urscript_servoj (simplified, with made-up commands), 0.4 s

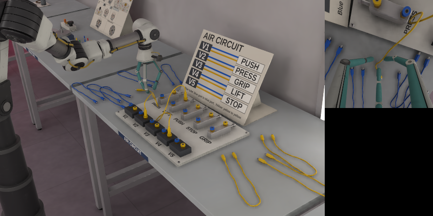R joints 49 -15 49 67 138 94 10, 667 -252 21, 1 1 -100, -72 70 0, 36, tips 0 -24 199, 21 12 199, -22 12 199. Torso joints 519. Base. Camera -916 -1140 902, 78 41 -48, 43 -90 -7
servoj([0.8495, -0.2667, 0.8512, 1.1615, 2.3999, 1.6446, 0.1725])
rq_move(202)
set_thumb([0.000, -0.024, 0.199])
set_index([0.021, 0.012, 0.199])
set_middle([-0.022, 0.012, 0.199])
set_torso([0.519])
set_base([0.000, 0.000, 0.0000])

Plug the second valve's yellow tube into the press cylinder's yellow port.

servoj([0.8425, -0.2627, 0.7759, 1.2405, 2.4593, 1.7501, -0.0734])
rq_move(201)
set_thumb([0.000, -0.025, 0.199])
set_index([0.022, 0.013, 0.199])
set_torso([0.518])
set_base([0.000, 0.000, 0.0001])
